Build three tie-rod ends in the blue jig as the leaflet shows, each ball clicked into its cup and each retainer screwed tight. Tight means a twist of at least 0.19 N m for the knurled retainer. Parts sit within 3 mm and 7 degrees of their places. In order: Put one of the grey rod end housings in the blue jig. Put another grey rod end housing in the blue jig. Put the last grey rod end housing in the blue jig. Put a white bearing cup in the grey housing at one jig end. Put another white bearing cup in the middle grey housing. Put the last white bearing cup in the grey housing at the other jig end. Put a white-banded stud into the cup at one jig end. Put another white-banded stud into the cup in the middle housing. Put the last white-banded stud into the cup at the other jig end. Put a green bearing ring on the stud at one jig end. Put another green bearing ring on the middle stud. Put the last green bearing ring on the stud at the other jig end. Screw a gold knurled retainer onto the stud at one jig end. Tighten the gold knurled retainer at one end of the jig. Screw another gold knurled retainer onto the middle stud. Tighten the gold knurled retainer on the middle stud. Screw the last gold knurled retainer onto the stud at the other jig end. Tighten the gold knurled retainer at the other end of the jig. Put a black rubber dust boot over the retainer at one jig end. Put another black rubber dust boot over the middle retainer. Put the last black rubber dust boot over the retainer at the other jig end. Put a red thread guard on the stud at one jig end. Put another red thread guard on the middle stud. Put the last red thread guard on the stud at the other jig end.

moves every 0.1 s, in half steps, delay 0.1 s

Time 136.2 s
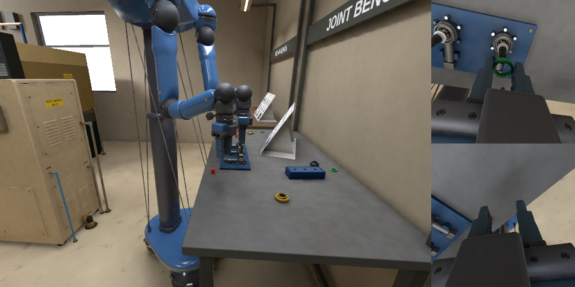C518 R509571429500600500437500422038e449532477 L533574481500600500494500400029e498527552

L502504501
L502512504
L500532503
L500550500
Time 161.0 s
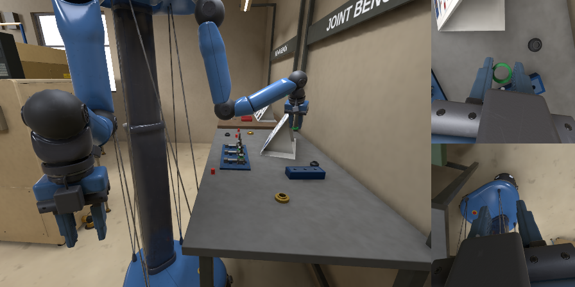C518 R442571323500600500407500464038e414532395 L596554484520593532586500448029e511531464

L415490561500470503500
L421512573499472502500
L427526578500474500500
L430532577503476500500
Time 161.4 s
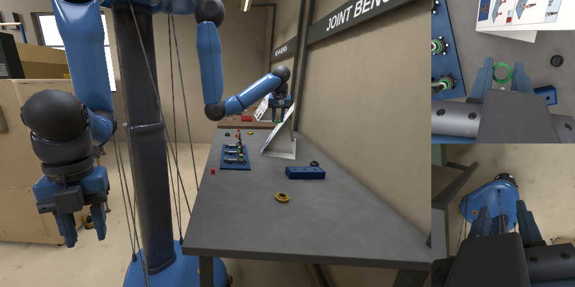C518 R442571323500600500407500464038e413532395 L577551497512593535594500467029e499532465

L429528579503474500500
L429524579502470501500
L430526577502470501500
L432534579502472501500
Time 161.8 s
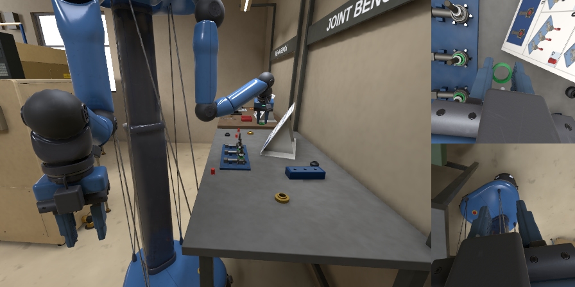C518 R442571323500600500407500464038e414532395 L561557514505593537599500487029e491532462

L435544578500476500500
L437550575501478498500
L439550572503476500500
L447544562502478501500
